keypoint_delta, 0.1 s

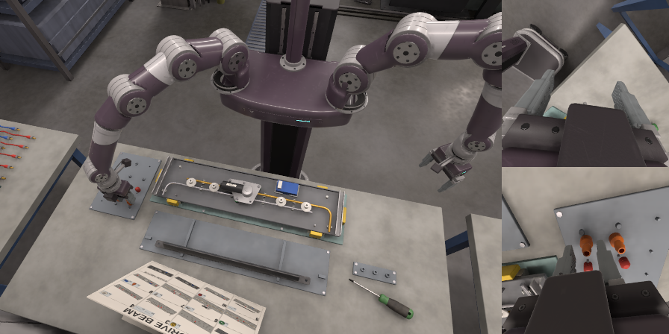R -487 971 432, 0 100 1, -97 0 23, 34. L 589 854 452, -1 100 1, 33 1 -94, 90. Base. Camera 1015, -2 87 50, 100 2 0

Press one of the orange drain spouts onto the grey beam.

R501521501498500499498499499 L500500500
